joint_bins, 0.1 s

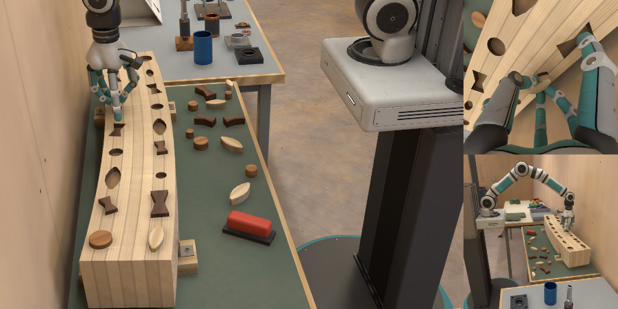R joints 8 42 83 0 55 4, 675 -88 184, 0 0 -100, 98 -21 0, 15, tips 0 -17 146, 89 -29 145, 9 12 146, -9 12 146, -100 -32 140. Torso joints 695. Base. Camera 580 1144 826, -13 -82 -56, -99 15 0

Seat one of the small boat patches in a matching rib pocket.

128 129 128 128 127 131 0 128 128 128 128 128 128 128 128 128 128 128 128 128 128 128 128 128 128 128
